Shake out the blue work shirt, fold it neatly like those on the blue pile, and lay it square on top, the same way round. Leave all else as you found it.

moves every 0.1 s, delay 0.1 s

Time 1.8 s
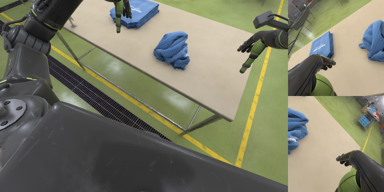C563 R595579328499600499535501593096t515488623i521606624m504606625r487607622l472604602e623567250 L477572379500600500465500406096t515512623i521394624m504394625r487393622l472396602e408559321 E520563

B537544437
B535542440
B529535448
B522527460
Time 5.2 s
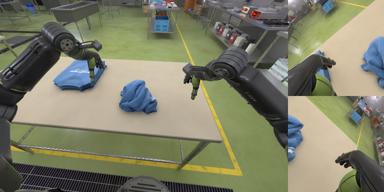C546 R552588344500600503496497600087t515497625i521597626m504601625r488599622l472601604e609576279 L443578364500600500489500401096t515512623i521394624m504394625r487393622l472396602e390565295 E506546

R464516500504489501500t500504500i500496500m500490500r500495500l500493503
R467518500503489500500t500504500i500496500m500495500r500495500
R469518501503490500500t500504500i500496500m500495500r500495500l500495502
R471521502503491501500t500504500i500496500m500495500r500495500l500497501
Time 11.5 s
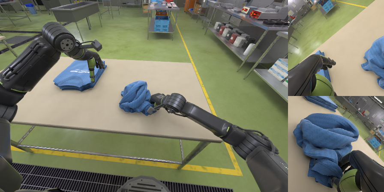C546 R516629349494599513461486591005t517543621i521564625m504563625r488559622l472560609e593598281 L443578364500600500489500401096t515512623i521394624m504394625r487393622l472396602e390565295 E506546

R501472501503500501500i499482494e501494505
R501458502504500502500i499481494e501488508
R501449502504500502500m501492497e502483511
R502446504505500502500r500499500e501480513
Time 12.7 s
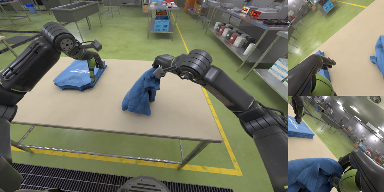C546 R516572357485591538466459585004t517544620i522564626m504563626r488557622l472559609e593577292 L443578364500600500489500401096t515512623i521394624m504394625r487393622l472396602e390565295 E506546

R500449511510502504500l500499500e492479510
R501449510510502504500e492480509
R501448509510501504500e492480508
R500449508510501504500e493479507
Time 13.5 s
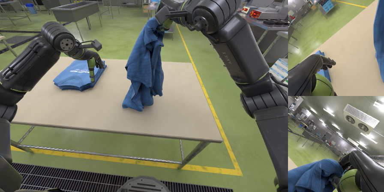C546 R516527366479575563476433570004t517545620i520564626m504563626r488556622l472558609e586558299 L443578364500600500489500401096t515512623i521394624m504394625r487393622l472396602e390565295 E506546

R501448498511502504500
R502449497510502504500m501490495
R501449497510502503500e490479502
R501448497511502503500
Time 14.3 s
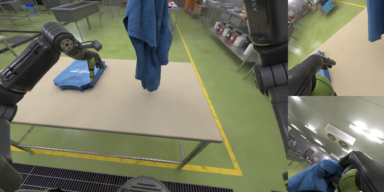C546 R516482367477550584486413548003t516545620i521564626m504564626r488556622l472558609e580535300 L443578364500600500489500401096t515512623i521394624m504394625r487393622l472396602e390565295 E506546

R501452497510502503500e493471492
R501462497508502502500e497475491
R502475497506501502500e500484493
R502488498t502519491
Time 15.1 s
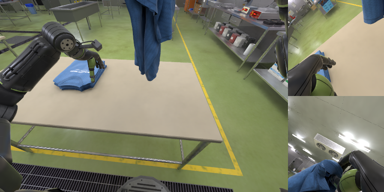C546 R516459367478535591492406534003t516546620i521564626m504564626r488556622l472558609e577521296 L443578364500600500489500401096t515512623i521394624m504394625r487393622l472396602e390565295 E506546

hold
R501498497
hold
hold
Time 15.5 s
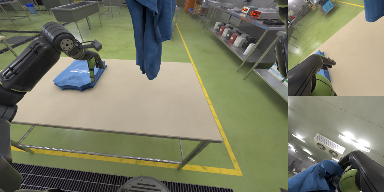C546 R515458367478534591492406533003t516546620i521564626m504564626r488556622l472558609e577521296 L443578364500600500489500401096t515512623i521394624m504394625r487393622l472396602e390565295 E506546

hold
E497488
E492461
E486430
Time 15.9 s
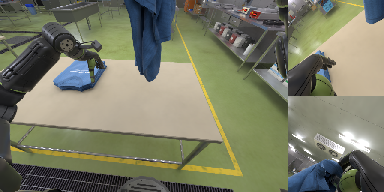C546 R515459366478534591492406533003t516546620i521564626m504564626r488556622l472558609e577521296 L443578364500600500489500401096t515512623i521394624m504394625r487393622l472396602e390565295 E506545

E482409
E481407
R502499498 E485427
hold
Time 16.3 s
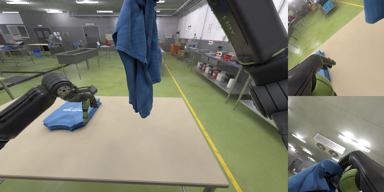C526 R506466365472534589489406533003t516546620i521564626m504564626r488556622l472558609e572529298 L434586357500600500496500400096t515512623i521394624m504394625r487393622l472396602e385572285 E502526

hold
hold
hold
hold
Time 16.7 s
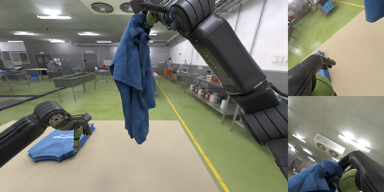C518 R502470365469534589488406532003t516546620i521564626m504564626r488556622l472558609e570532300 L430590355500600500499500400096t515512623i521394624m504394625r487393622l472396602e384576281 E500517

hold
hold
hold
hold
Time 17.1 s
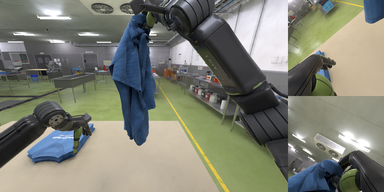C518 R502470365469535589488406532003t516546620i521564626m504564626r488556622l472558609e570532300 L430590355500600500499500400096t515512623i521394624m504394625r487393622l472396602e384576281 E500517

hold
hold
hold
hold
hold
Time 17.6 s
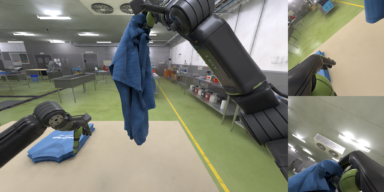C518 R502470365469534589488406532003t516546620i521564626m504564626r488556622l472558609e570532300 L430590355500600500499500400096t515512623i521394624m504394625r487393622l472396602e384576281 E500517

hold
hold
R501506490500501500500
R500516481498501500500
R499527474497500499500
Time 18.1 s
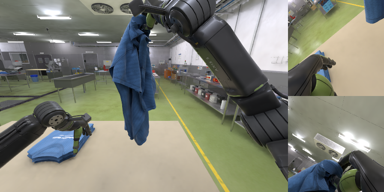C518 R501472362470535589488406533003t516546620i521564626m504564626r488556622l472558609e571533300 L430590355500600500499500400096t515512623i521394624m504394625r487393622l472396602e384576281 E500517

R499534469496500499500
R499538469495500499500
R498539471495500498500e508517504
R497541475495500498500
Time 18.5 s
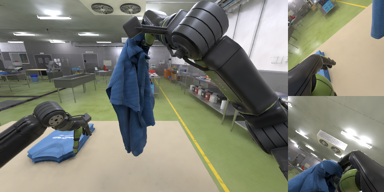C518 R500488349470541586487409539003t516546620i521564626m504564626r488556622l472558609e576539301 L430590355500600500499500400096t515512623i521394624m504394625r487393622l472396602e383576281 E500517

R498542480495500498500
R498543486494500498500
R498543489493500498500
R498544491492500497500e503518503
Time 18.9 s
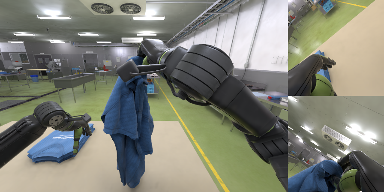C518 R498508342471548583484412546004t516545620i521564626m504564626r488556622l472558609e579547303 L430590355500600500499500400096t515512623i521394624m504394625r487393622l472396602e383576281 E500517

R498547492492500497500e500520503
R497548493492500497500e500521503
R498548494491500497500t502520490e501521502
R498548495491500497500e502523502
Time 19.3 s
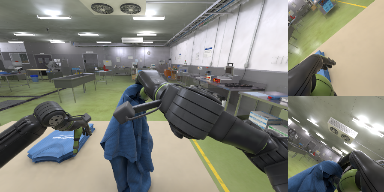C518 R497529339474559576481419556004t516545621i521564626m504563626r488556622l472558609e580555304 L430590355500600500499500400096t515512623i521394624m504394625r487393622l472396602e384576281 E500517

R499547496492500497500e501524501
R499545498492500497500
R500543501492500497500
R501541506494500498500
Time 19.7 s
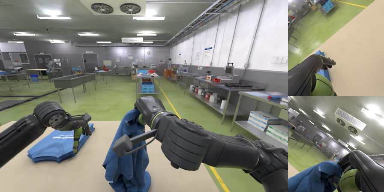C518 R496550337477569568477428566004t516545621i520564626m504563625r488556622l472558609e581565304 L430589355500600500499500400096t515512623i521394624m504394625r487393622l472396602e384576281 E500517

R501541513495500499500m500490496
R501539520496499499500i500479492
R501538527496500498500
R501536532496500498500r500499500
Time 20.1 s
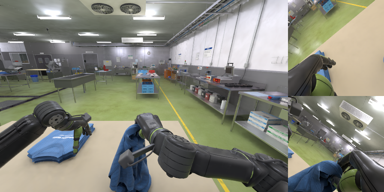C518 R496569345478575562475434571004t517544621i522563626m504563625r488556622l472558609e585575302 L430589355500600500499500400096t515512623i521394624m504394625r487393622l472396602e384576281 E500517

R501536536496500499500e505507496
R501536538496500499500t502522489e506496498
R501535539496500499500e504492500
R502534538497500499500e498493502
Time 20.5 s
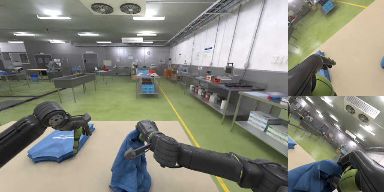C518 R496586361480580557474439575004t517544621i523563626m504563625r488555622l472558609e587578301 L430590355500600500499500400096t515512623i521394624m504394625r487393622l472396602e383576281 E500517

R501533536497500499500e493494504
R501534534497500499500l501499500e491492505
R501533533497500499500e487494506
R501533533497500499500e484500506
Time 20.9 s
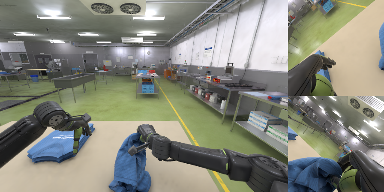C518 R497603377482583553473444578004t517544621i523563626m504562625r488555622l472558609e585575302 L430590355500600500499500400096t515512623i521394624m504394625r487393622l472396602e383576281 E500517

R500532533497500499500e480507506
R500532534497500500500e477513505
R500532535497500500500
R500532535497500499500
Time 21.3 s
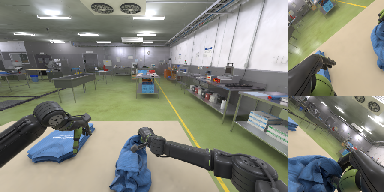C518 R497618392483586548472449581004t517544621i523563626m504562625r488555622l473557609e576578305 L430590355500600500499500400096t515512623i521394624m504394625r487393622l472396602e383576281 E500517

R500530534497500499500
R500523528498500499500
R500515519m500490496
R501505509
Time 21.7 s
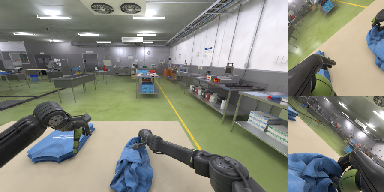C518 R497631405485588544471453583004t517543621i523563626m504562625r488555622l473557609e562581307 L430590355500600500499500400096t515512623i521394624m504394625r487393622l472396602e384576281 E500517

R501500502
hold
hold
hold
hold
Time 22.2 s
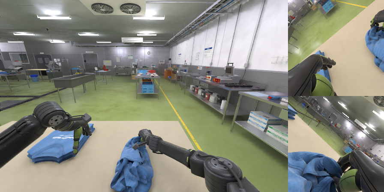C518 R497632407485588545471453583004t517543621i523563626m503562625r488555622l473557609e558582307 L430590355500600500499500400096t515512623i521394624m504394625r487393622l472396602e383576281 E500517

R500498499
R500498500
hold
hold
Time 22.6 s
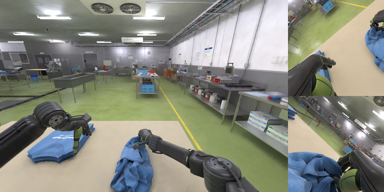C518 R497632407485588545471453583004t517543621i523563626m503562625r488555622l473557609e558582307 L430590355500600500499500400096t515512623i521394624m504394625r487393622l472396602e384576281 E500517

hold
Rt501519491i498482494m501492497
Rt501517493i498483494
Rt500515494i498485495m501493497l500501500
Rt499505498i498491497m500496498r500503500l499503500
Rt498493502i499497499m500499500r500506500l500506500
Rt498489502i499499499m500501500r500507500l500507500
Rt498490502
